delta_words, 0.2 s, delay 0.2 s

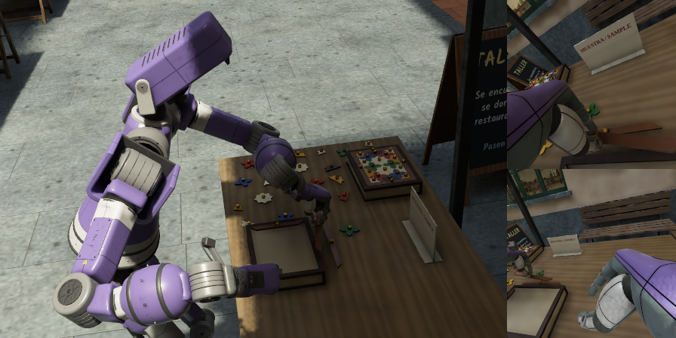R -58 923 1070, -2 71 71, 100 0 2, 15, tips 15 26 124, 15 68 125, 6 44 74, -10 40 66. L 93 1031 1413, 1 100 0, -88 1 -48, 1, tips 15 -35 124, 16 -58 126, 7 -45 64, -10 -42 57. Base. Camera 1135, -4 51 86, 100 9 0

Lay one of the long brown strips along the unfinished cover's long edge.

R right 0 tipaway 0 close 1t500500500i500500500m500500500r500500500 L left 28 down 15 near 20 ccw 11 close 1t501491497i501509497m500500499r500499499 B500500500
